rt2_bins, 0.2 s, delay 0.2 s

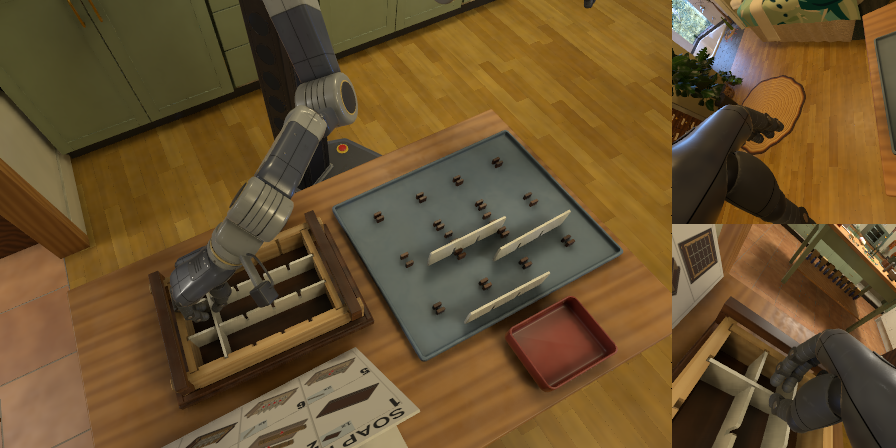R 269 -693 90, -5 -9 -100, -57 -82 10, 7, tips 16 37 123, 23 58 125, 6 59 125, -10 40 65, -21 39 59. L 493 113 266, 0 0 -100, -100 0 0, 96, tips 15 12 123, 21 -106 124, 4 -106 125, -13 -107 122, -28 -104 102. Base. Camera 603 -761 759, -32 40 -86, 83 55 -5

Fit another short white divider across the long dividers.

0 146 151 141 128 128 149 225 128 128 128 128 128 128 128 128 128 128 128 128 128 128 128 128 128 128 128 128 128 0 128 128 128 128 128 128 128 128 128 128 128 128 128 128 128 128 128 128
